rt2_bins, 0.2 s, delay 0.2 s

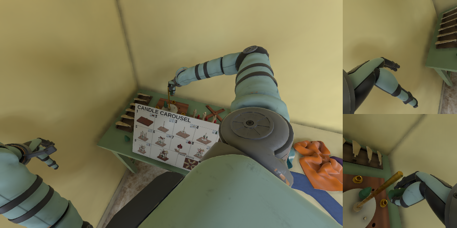R 518 -467 168, 3 -2 -100, 97 -24 3, 17, tips 13 24 105, 21 53 106, 5 54 105. L 440 154 264, 0 0 -100, -100 0 0, 81, tips 13 10 103, 18 -89 104, 3 -90 105. Base. Head -41 49. Camera 71 -54 668, 47 -43 -77, -66 -75 3

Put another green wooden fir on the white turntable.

0 116 133 112 128 128 128 248 128 128 128 128 128 128 128 128 128 128 128 128 128 128 128 0 128 128 128 128 128 128 128 128 128 128 128 128 128 128
